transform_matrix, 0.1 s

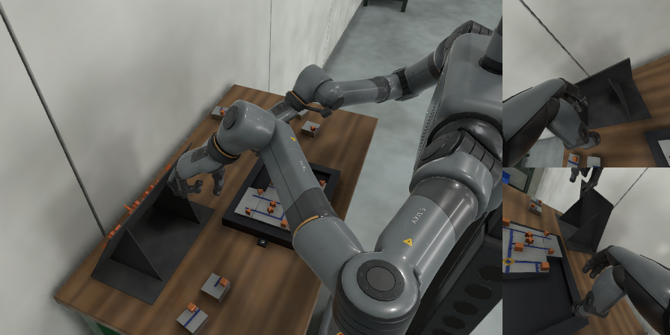R 499 -2 95, 13 16 -98, 64 74 20, 56, tips 17 11 124, 27 83 125, 6 83 125, -13 40 66. L 532 301 213, 0 0 -100, -94 -34 0, 52, tips 17 -13 124, 27 -81 125, 6 -81 125, -13 -40 67. Base. Camera 194 770 836, 30 -65 -70, -91 -41 -1
right matrix: -0.759 0.638 0.129 0.499 0.651 0.742 0.159 -0.002 0.005 0.205 -0.979 0.095; gripper: 0.056; thumb: 0.017 0.011 0.124; index: 0.027 0.083 0.125; middle: 0.006 0.083 0.125; ring: -0.013 0.040 0.066
left matrix: 0.344 -0.939 -0.003 0.532 -0.939 -0.344 -0.002 0.301 0.001 0.003 -1.000 0.213; gripper: 0.052; thumb: 0.017 -0.013 0.124; index: 0.027 -0.081 0.125; middle: 0.006 -0.081 0.125; ring: -0.013 -0.040 0.067
base: 0.000 0.000 0.000

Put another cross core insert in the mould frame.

right matrix: -0.516 0.852 0.088 0.506 0.857 0.513 0.058 -0.062 0.004 0.105 -0.994 0.089; thumb: 0.017 0.010 0.124; ring: -0.013 0.041 0.066
left matrix: 0.344 -0.939 -0.003 0.533 -0.939 -0.344 -0.002 0.301 0.001 0.004 -1.000 0.213; thumb: 0.016 -0.013 0.124; index: 0.026 -0.082 0.125; middle: 0.006 -0.082 0.125; ring: -0.013 -0.040 0.066
